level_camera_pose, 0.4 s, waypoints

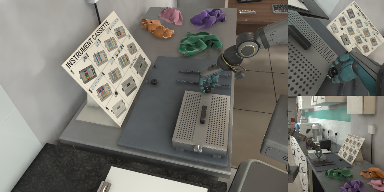R 177 581 657, 0 100 0, -96 0 29, 6, tips -1 25 105, 24 50 106, 6 38 59. Base. Camera 642, -7 67 74, 99 11 0
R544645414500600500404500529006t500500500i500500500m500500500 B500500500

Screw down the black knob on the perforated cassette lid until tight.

R544645414500600500405500530000t516508498i492494496
